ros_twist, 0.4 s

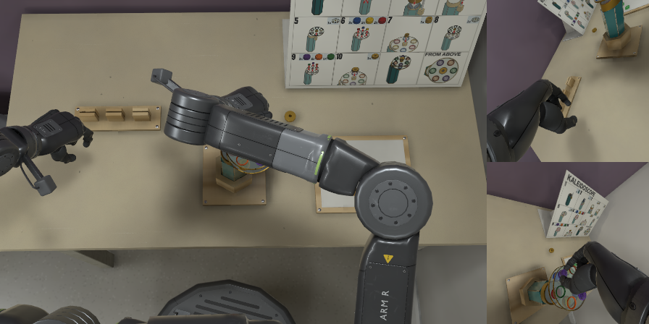R 481 69 216, -7 -7 -100, 85 -53 -2, 5, tips 15 32 124, 16 59 125, 6 45 63, -10 43 56, -22 42 50. L 379 385 130, 0 1 -100, -90 44 1, 13, tips 15 -27 125, 15 -67 125, 7 -44 74, -10 -40 66, -21 -39 60. Base. Camera 139 -16 1091, 30 7 -95, 25 -97 1

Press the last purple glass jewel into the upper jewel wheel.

right_twist: {linear: {x: -0.001, y: 0.002, z: -0.004}, angular: {x: 0.00, y: 0.00, z: 0.00}}
right_gripper: {position: 0.000}
right_thumb: {thumb_x: 0.000, thumb_y: 0.000, thumb_z: 0.000}
right_index: {index_x: 0.000, index_y: 0.000, index_z: 0.000}
right_middle: {middle_x: 0.000, middle_y: 0.000, middle_z: 0.000}
right_ring: {ring_x: 0.000, ring_y: 0.000, ring_z: 0.000}
right_little: {little_x: 0.000, little_y: 0.000, little_z: 0.000}
left_twist: {linear: {x: 0.000, y: 0.000, z: 0.000}, angular: {x: 0.00, y: 0.00, z: 0.00}}
left_gripper: {position: 0.013}
left_thumb: {thumb_x: 0.000, thumb_y: 0.000, thumb_z: 0.000}
left_index: {index_x: 0.000, index_y: 0.000, index_z: 0.000}
left_middle: {middle_x: 0.000, middle_y: 0.000, middle_z: 0.000}
left_ring: {ring_x: 0.000, ring_y: 0.000, ring_z: 0.000}
left_little: {little_x: 0.000, little_y: 0.000, little_z: 0.000}
cmd_vel: {linear: {x: 0.000, y: 0.000}, angular: {z: 0.000}}
